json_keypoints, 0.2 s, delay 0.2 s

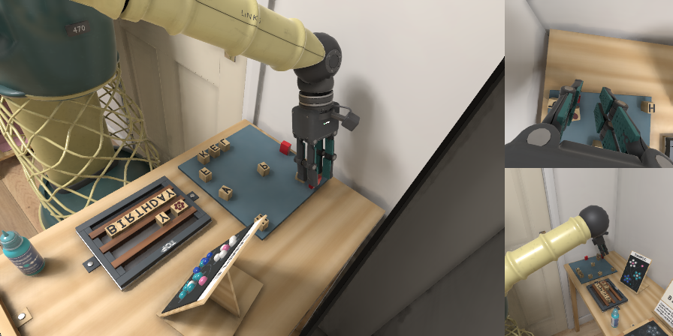R 870 91 78, 32 -11 -94, -29 -96 1, 32. Camera 1003 -378 536, -37 60 -71, 79 61 10
{"arm": {"points": [831.8, 103.4, 190.9, 877.4, 115.5, 77.6, 862.2, 65.5, 78.1]}}

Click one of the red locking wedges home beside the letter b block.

{"arm": {"points": [842.8, 120.3, 185.0, 888.7, 137.3, 72.3, 877.8, 86.2, 72.3]}}
